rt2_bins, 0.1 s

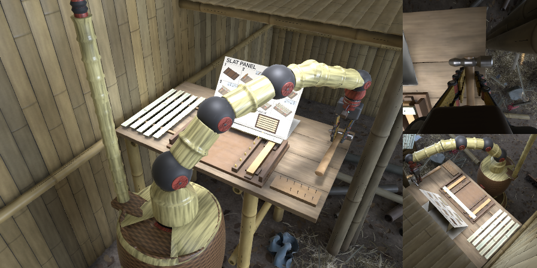R 714 -379 850, 0 4 -100, -1 -100 -4, 24. Base. Camera -522 -485 1713, 66 44 -61, 54 -84 -2

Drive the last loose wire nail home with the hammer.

0 118 133 135 142 128 124 255 128 128 128
